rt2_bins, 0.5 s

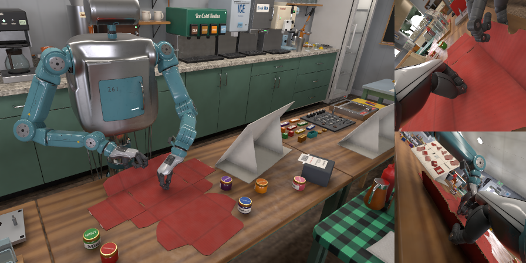R 374 -34 47, 33 33 -89, 63 63 46, 20, tips 17 22 107, 17 71 107, 6 44 75. L 486 30 17, 1 -1 -100, -34 94 -1, 0, tips 14 -44 123, 20 -49 125, 5 -48 124. Base. Camera 1294 -383 706, -74 51 -44, 55 83 4

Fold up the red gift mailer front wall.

0 144 131 135 128 128 128 206 128 128 128 128 128 128 128 128 128 128 129 128 128 129 128 254 128 128 128 128 128 128 128 128 128 128 128 128
